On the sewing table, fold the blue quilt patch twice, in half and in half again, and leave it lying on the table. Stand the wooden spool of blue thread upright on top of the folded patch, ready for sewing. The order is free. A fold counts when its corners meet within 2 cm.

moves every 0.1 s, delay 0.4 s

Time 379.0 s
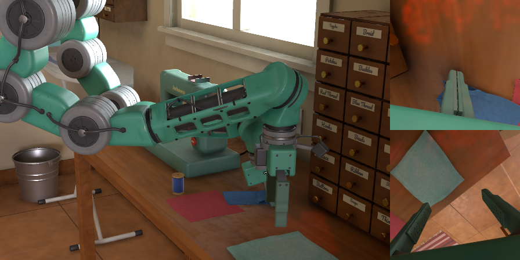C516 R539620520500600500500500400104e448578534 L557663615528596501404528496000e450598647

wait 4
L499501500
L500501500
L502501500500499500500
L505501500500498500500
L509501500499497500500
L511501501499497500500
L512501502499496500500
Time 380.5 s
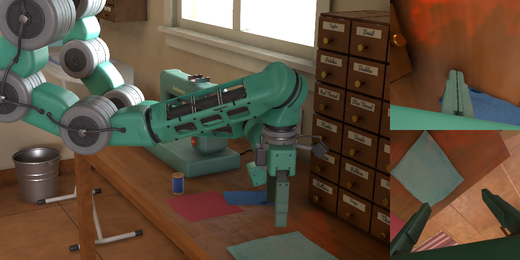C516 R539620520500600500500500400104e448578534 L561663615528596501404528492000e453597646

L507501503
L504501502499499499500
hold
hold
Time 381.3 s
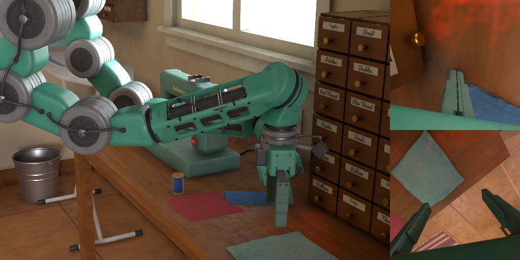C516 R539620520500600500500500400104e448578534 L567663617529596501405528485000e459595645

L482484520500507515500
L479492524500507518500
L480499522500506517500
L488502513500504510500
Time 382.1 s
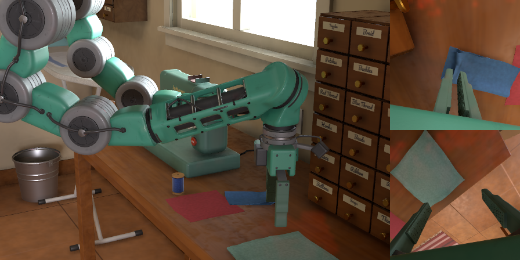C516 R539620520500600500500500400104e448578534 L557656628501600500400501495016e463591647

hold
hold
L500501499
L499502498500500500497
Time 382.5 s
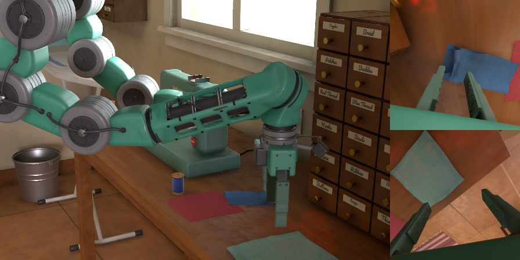C516 R539620520500600500500500400104e448578534 L557656628500600500400500496038e464591647

L499504497
L499505497
L499505497
L499505498
L499506498
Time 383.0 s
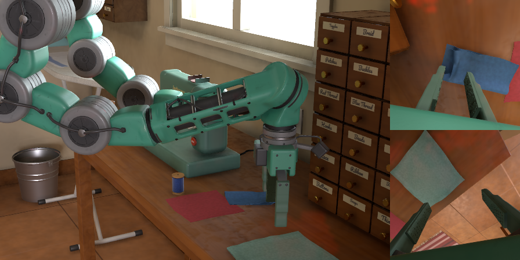C516 R539620520500600500500500400104e448578534 L556657627500600500400500496038e464591647

L500506499
L500506499
L500505500
L499505500
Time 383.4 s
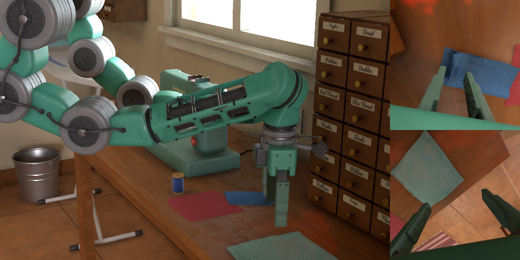C516 R539620520500600500500500400104e448578534 L556659626500600500400500496035e464591647

L500506500
L500506500
L500505500
L499500500
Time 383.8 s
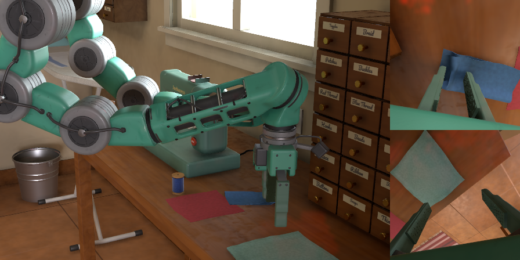C516 R539620520500600500500500400104e448578534 L556661626500600500400500496035e464592647

hold
hold
hold
hold
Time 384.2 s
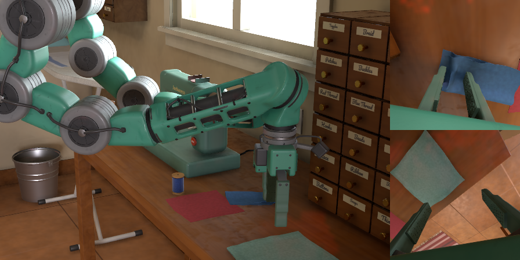C516 R539620520500600500500500400104e448578534 L556662626500600500400500496035e464592647

hold
L500502500
L500504500500501500492
L499505500
L499505500500500500490
L498506500
hold
L498507500500500500490
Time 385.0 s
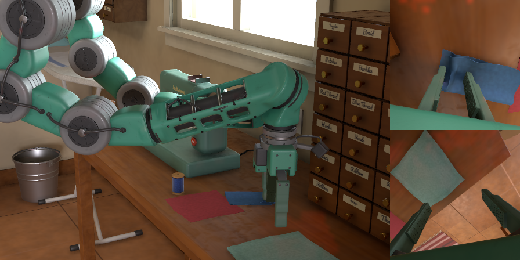C516 R539620520500600500500500400104e448578534 L556662626500600500400500497035e464592647

L498506501500500500490
L498506501500500500490
L498506500500500500491
L498505500500500500494
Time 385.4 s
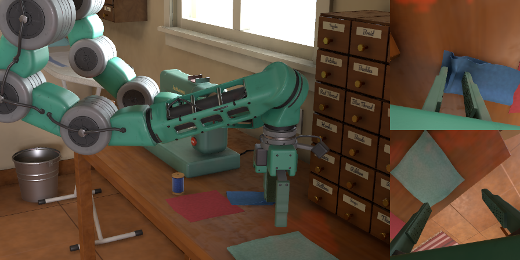C516 R539620520500600500500500400104e448578534 L556663626500600500400500497025e464592647

L498505500
hold
hold
hold
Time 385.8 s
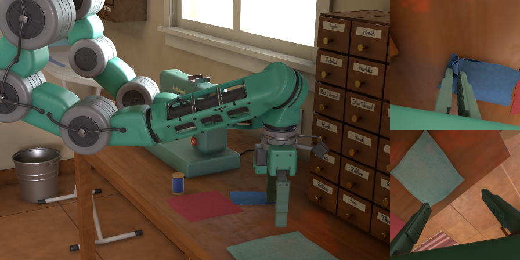C516 R539620520500600500500500400104e448578534 L556664626501600500400501497008e464592647

L498505500500500501490
hold
hold
L499500500501501495500
L499496500501501489500
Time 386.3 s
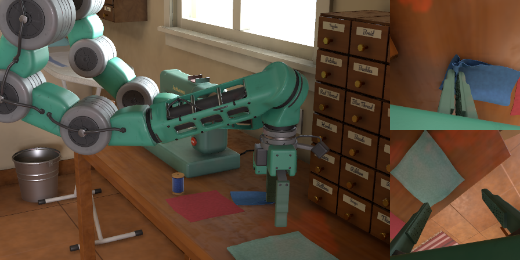C516 R539620520500600500500500400104e448578534 L556664626501600500400501497002e464592647

L499492500502500485500
L500490501502500483500
L501489500502500481500
L500489500502499481500
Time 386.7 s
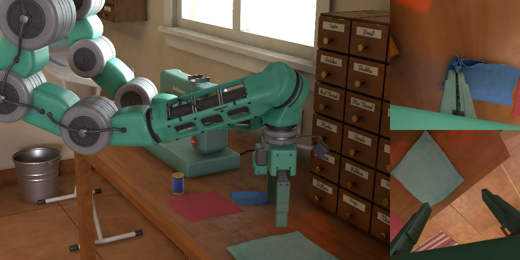C516 R539620520500600500500500400104e448578534 L556664626503600500400503497002e463593647

L498490500502499481500
L498490500502499481500
L497491500501499481500
L496491500501499481500
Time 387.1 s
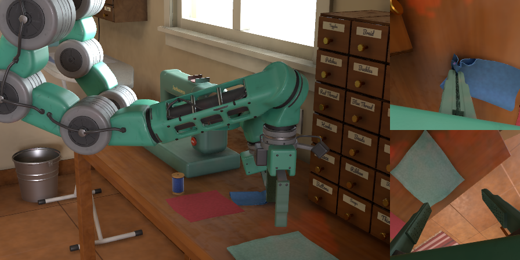C516 R539620520500600500500500400104e448578534 L556659626530595502405530497002e448599649

L495492500501499481500
L495493499502499481500
L495493499502499481500
L493494499501500482500
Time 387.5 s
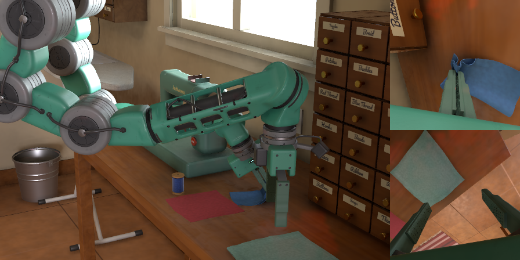C516 R539620520500600500500500400104e448578534 L555655626554584504416554497002e433602653

L483496499498499486500
L474501498497497491500
L476510498497497495500
L485517498
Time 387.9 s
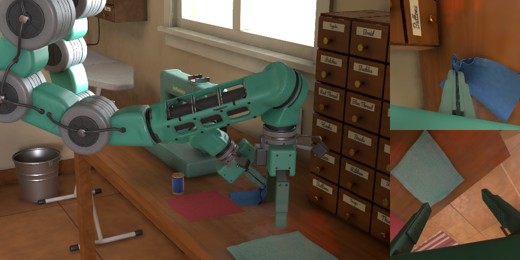C516 R539620520500600500500500400104e448578534 L553652626575566507434575496002e420603658

L494513499
hold
hold
L500500501500500500518
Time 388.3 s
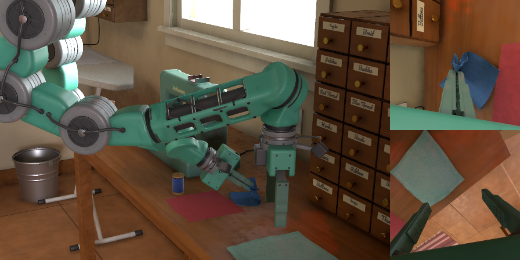C516 R539620520500600500500500400104e448578534 L544654625582557506443582491002e409602664

hold
hold
hold
hold
hold
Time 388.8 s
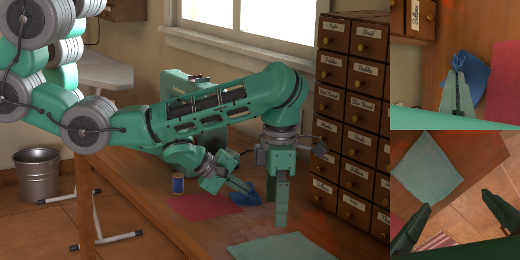C516 R539620520500600500500500400104e448578534 L543656625582557506443582491002e409602664

L499500500
L494499499
L488498499
L483497498
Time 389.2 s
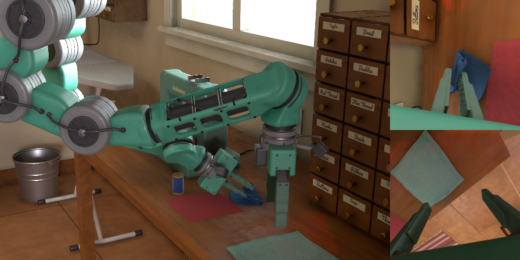C516 R539620520500600500500500400104e448578534 L543656625582557506443582491019e408602664

L481495498499499501505
L486489498493495504500
L493484498487491508500
L501484499482486512500
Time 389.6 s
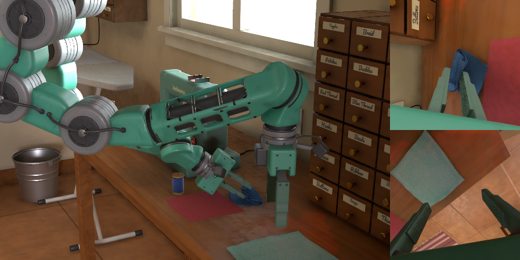C516 R539620520500600500500500400104e448578534 L540655625582557506443582491020e407601666

L504489500479482515500
L506494500478479516500
L508497500479477516500
L510499501481476517500
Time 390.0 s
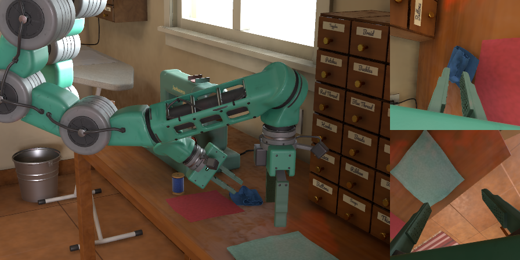C516 R539620520500600500500500400104e448578534 L534651625578562506440577480023e404600668

L512500501483476517500
L513502501485474517500
L514504501486473517500
L516505501488473517500
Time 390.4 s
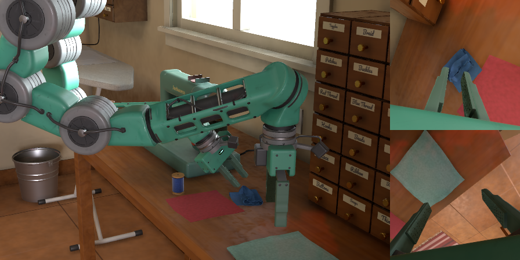C516 R539620520500600500500500400104e448578534 L536648625562578505436554446025e413602661

L517507501490472518500
L518511501492472518500
L517515501494473517500
L509520501496477514500
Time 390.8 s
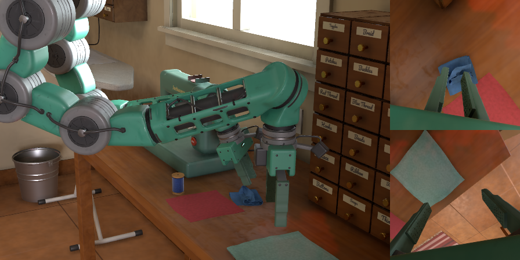C516 R539620520500600500500500400104e448578534 L542649625536593503456520412025e430602654

L500522500498483511500
L487516498499490506500
L478506497
L473501497
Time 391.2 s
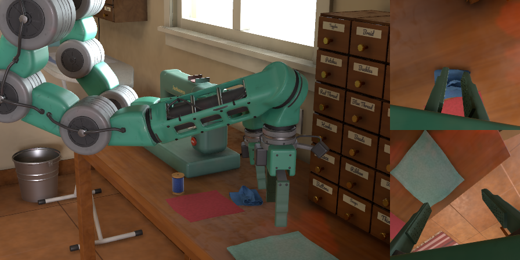C516 R539620520500600500500500400104e448578534 L549654625510599501492502400025e452598649

L473500497
L475500497
L474500497
L473500497
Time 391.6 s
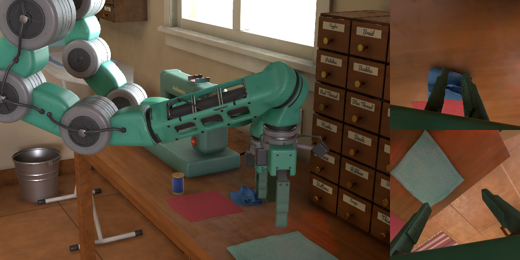C516 R539620520500600500500500400104e448578534 L546660625500600500509500400025e454597648

L475498497
L484485498
L495473499
L505472500
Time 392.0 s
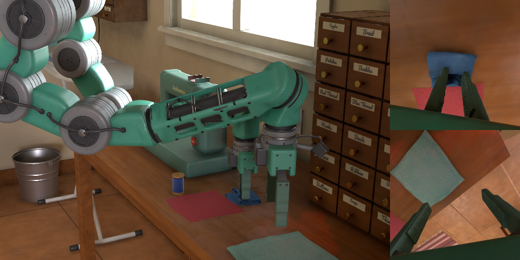C516 R539620520500600500500500400104e448578534 L534660624500600500509500400025e443600650

L510479501
L508489501
hold
L500501501500500501500
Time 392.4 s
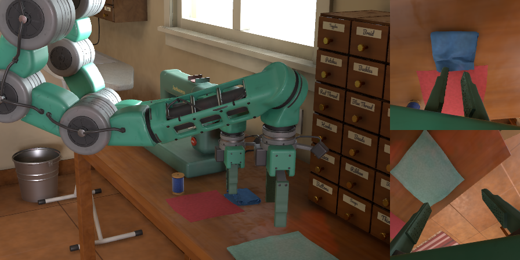C516 R539620520500600500500500400104e448578534 L527655623501600500509500400025e437601652

hold
hold
L487496504500502500535
L473491510500503500500
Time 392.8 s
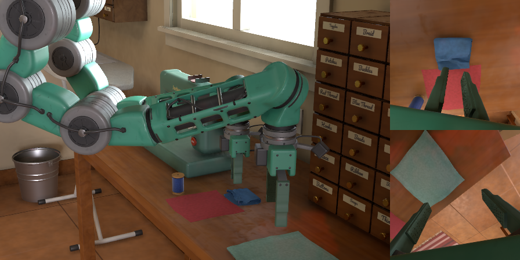C516 R539620520500600500500500400104e448578534 L530648623500600500509500400025e440599651

L461487515500504500500
L457483517500504500500
L455481517500505500500
L454481518500505500500
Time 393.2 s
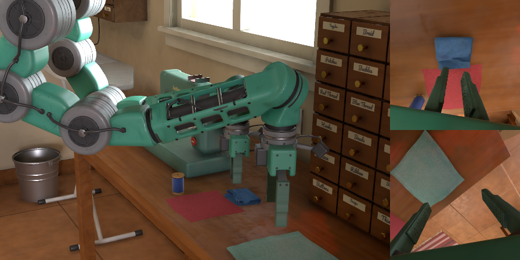C516 R539620520500600500500500400104e448578534 L528648624500600500508500400025e439600651

L452482519501505501500
L454486517501504501500
L465498513500503501500
L477508509500503501500
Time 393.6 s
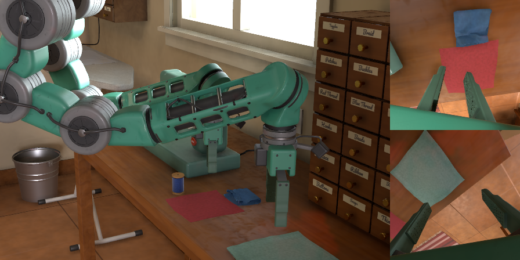C516 R539620520500600500500500400104e448578534 L511641631501600499501499400040e422599657

L489508504
L496504501
hold
hold
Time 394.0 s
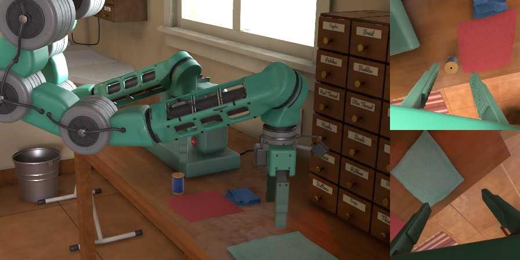C516 R539620520500600500500500400104e448578534 L493636639500600500495500400060e404596661

hold
L500512500
L500525499
L500532499
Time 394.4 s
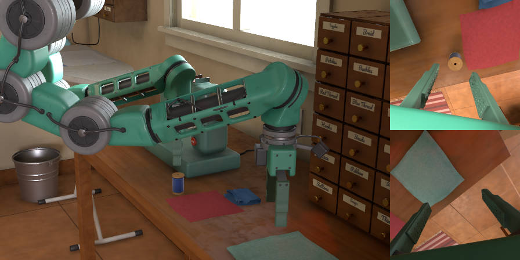C516 R539620520500600500500500400104e448578534 L490638640500600500494500400060e401595662

L500532499
L500530500
L500525500
L500514500
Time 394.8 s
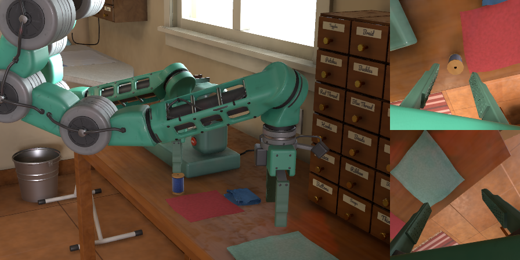C516 R539620520500600500500500400104e448578534 L490643640500600500494500400060e400596662

hold
L500500500
hold
hold
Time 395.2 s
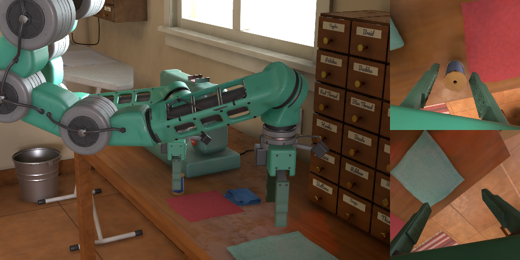C516 R539620520500600500500500400104e448578534 L490656640499600500494500400060e399597662

L500500500501500500464
hold
hold
hold
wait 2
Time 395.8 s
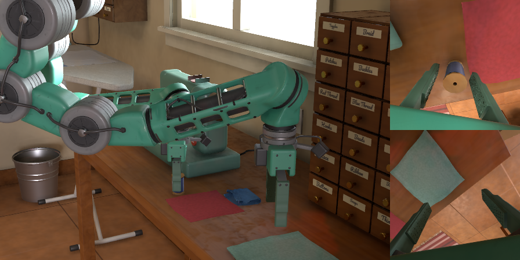C516 R539620520500600500500500400104e448578534 L490657640500600500494500400060e399598662

hold
hold
hold
hold
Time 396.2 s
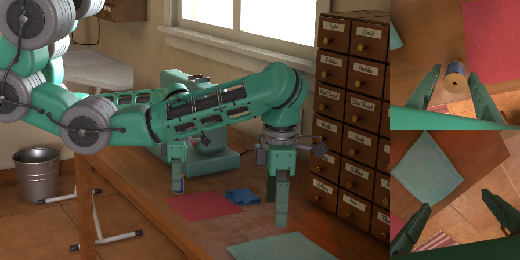C516 R539620520500600500500500400104e448578534 L490657640500600501494501400054e399598662

hold
hold
L502493500
L504480499
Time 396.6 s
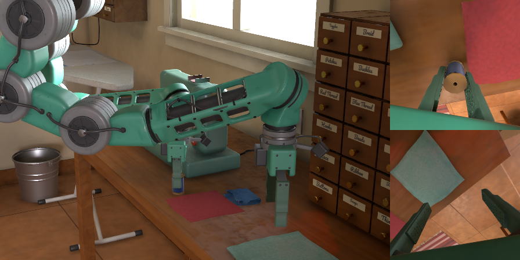C516 R539620520500600500500500400104e448578534 L490657640500600501494501400034e399598662

L513471496
L526470492
L538476489
L545484487
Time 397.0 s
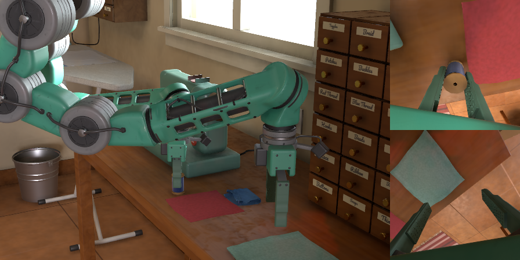C516 R539620520500600500500500400104e448578534 L491656640500600501494501400034e399598662

L547491486
L549495486e549499488
L548500486e546497489
L547504486e543497489
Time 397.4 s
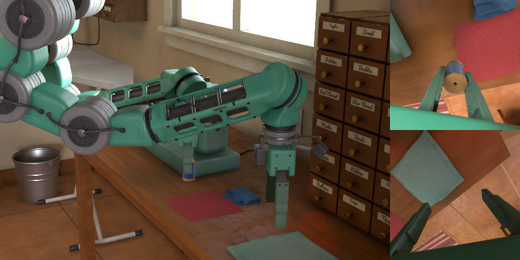C516 R539620520500600500500500400104e448578534 L500644636500600501494501400034e411599660

L539511489e534498491
L526517492
L512518496
hold
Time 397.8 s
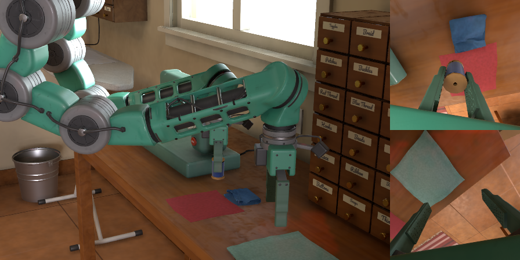C516 R539620520500600500500500400104e448578534 L518642631499600501494501400034e432599654

L500503500
hold
hold
hold
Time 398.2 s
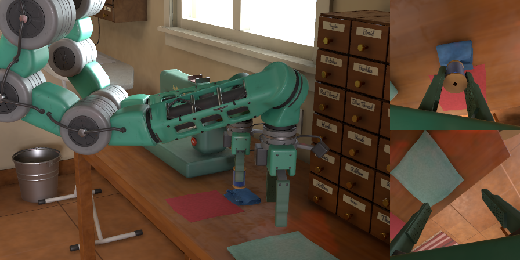C516 R539620520500600500500500400104e448578534 L532648626499600501494501400034e443599651

L499502500
L499505500499499499500
L500506500
L500506501
L500505500
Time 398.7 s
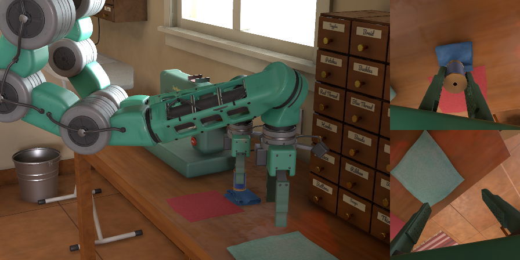C516 R539620520500600500500500400104e448578534 L532649626500600501494501400034e442599651

L500505500
L500505500
L500505500
L500505500
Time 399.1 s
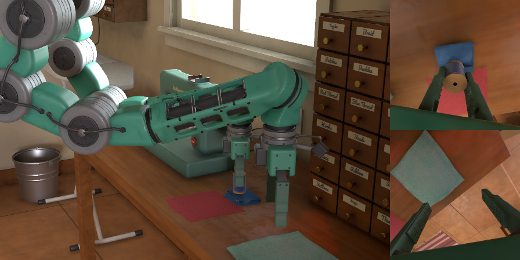C516 R539620520500600500500500400104e448578534 L532651626501600500495500400034e441599651

L500505500
L500506500
L500505500
L500505500
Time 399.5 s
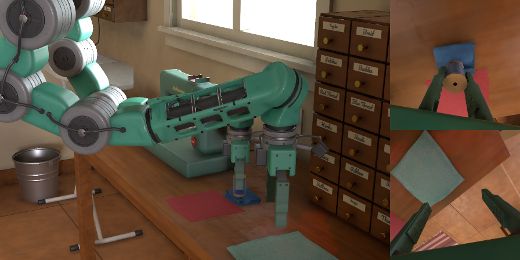C516 R539620520500600500500500400104e448578534 L532653626501600500495500400034e441600651

L500505500
L500505500
L500505500500500500520
L499500500
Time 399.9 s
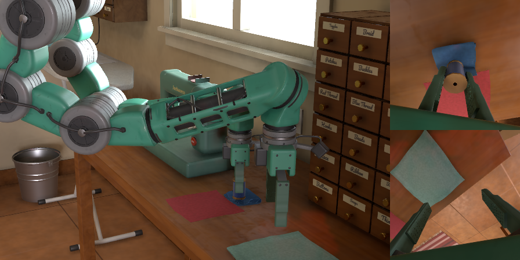C516 R539620520500600500500500400104e448578534 L532655626501600500495500400034e441600651

hold
hold
hold
hold
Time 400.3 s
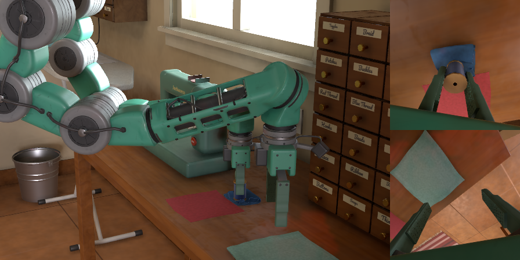C516 R539620520500600500500500400104e448578534 L533656626501600500495500400034e441600651

hold
hold
hold
hold
